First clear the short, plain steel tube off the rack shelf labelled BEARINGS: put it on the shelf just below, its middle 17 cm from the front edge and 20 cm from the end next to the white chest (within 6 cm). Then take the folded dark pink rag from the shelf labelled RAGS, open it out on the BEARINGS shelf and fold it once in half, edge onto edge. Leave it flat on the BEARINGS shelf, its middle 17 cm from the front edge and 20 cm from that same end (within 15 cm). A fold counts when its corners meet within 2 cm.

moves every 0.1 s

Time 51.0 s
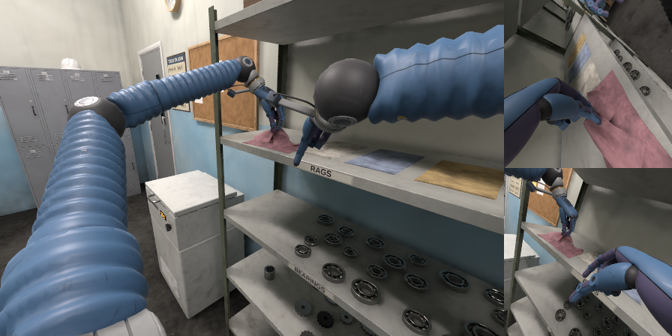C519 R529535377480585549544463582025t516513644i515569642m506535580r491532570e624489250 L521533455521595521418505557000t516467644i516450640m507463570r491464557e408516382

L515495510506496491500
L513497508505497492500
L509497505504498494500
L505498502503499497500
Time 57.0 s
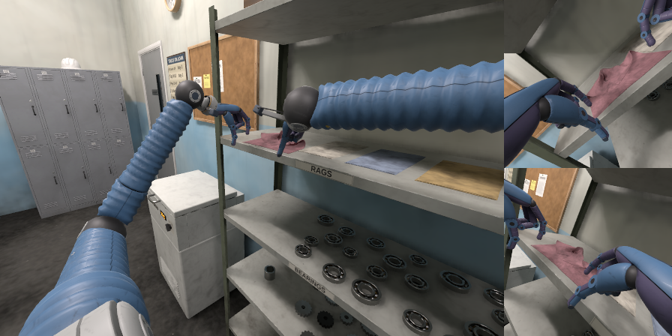C519 R525541419483583553543458580036t515505644i515578642m506534580r491532570e605501275 L488541455533591527430542442036t516495644i515422642m506466580r491469571e395596379

R501502499 L502501500
R502506500 L504506503
R503511502e499520512 L505511505
R503513503e503530515 L505513505
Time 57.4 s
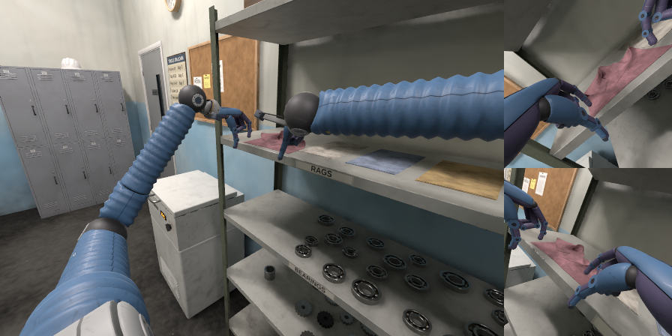C519 R526545420483583553543458580036t515505644i515578642m506534580r491532570e606504277 L490545457532591527430542442036t516495644i515422642m506466580r491469571e396597379

R503513502e502527514 L504511504
R502509500e498515510 L502508501
R500506498 L500505498
R498504496502501499500 L498503496501500499500
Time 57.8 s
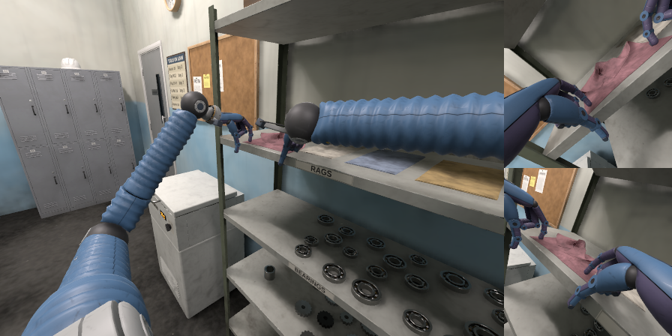C519 R526549421483583554543457580036t515505644i515578642m506534580r491532570e608510279 L491549458533590527430543442036t516495644i515421642m506466580r491469571e396601378

R496502494504501498500 L497502495503500497500
R494503493506500497500 L496503495505500494500
R492503493508500496500 L494503494506500492500i500502500
R491504491510500495500i500497500 L493503493507500492500
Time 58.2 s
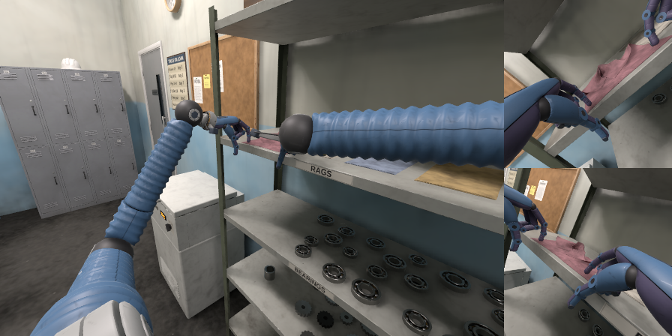C519 R524550419487577562541447574037t515505644i515580643m506534580r491532570e608511279 L489550457541585534435553446037t516495644i515420642m506466580r491469571e399612375

R490504490511500494500i500497499 L492504492508500492500i500504500
R489504490510500494500i500496499 L492504492507500491500
R489504490510500494500e497517510 L493504492507500491500i501505500
R490503491509500495500i500496500e501528512 L494503493507500492500
